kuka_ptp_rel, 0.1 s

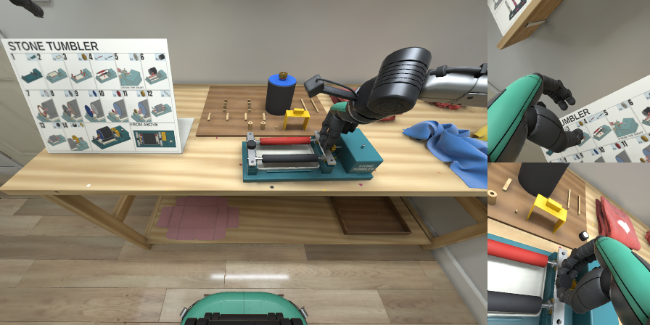R joints 135 63 -117 125 64 -75 83, 527 -221 82, 0 1 -100, 96 -29 0, 16, tips 13 27 124, 25 57 125, 6 59 126, -10 41 58, -21 40 52. L joints 145 76 -94 114 64 -73 49, 574 335 353, 48 9 -87, -86 -15 -49, 38, tips 15 -20 125, 24 -73 125, 6 -73 125, -10 -40 66, -21 -39 59. Torso joints 143. Base. Head 0 34. Camera 200 0 374, 65 0 -76, 0 -100 0

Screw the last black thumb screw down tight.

R: PTP_REL {A1 -0.30, A2 -1.71, A3 0.25, A4 -0.82, A5 0.84, A6 -2.75, A7 4.51}
R: GRIP(0.8)
L: PTP_REL {A1 0.05, A2 0.03, A3 0.04, A4 0.10, A5 0.01, A6 -0.08, A7 0.03}
L: GRIP(37.9)
